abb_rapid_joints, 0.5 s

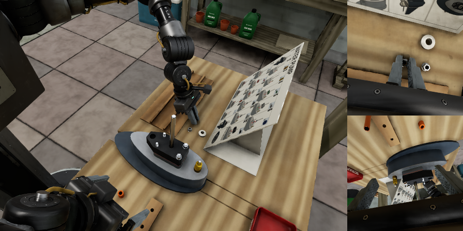R joints 96 27 -93 122 -53 -9 111, 469 -9 992, 17 56 -81, -96 29 0, 110. L joints 93 60 -124 109 -38 -22 -60, 537 395 817, 43 -8 -90, -17 -98 0, 12. Torso joints 713. Base. Camera 602 -128 1468, -18 61 -77, 94 34 5
T_ROB_R: MoveAbsJ [96.3,26.8,-93.1,121.8,-53.2,-8.9,110.8], vmax, fine, tool0;
T_ROB_R: g_MoveTo 109.9;
T_ROB_L: MoveAbsJ [93.3,59.6,-123.5,108.5,-37.8,-22.3,-59.5], vmax, fine, tool0;
T_ROB_L: g_MoveTo 12.1;
Set_torso [713.3];
Set_base [0.0,0.0,0.0];

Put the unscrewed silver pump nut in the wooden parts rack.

T_ROB_L: MoveAbsJ [93.2,59.6,-123.6,108.4,-37.6,-22.3,-59.6], vmax, fine, tool0;
T_ROB_L: g_MoveTo 23.1;
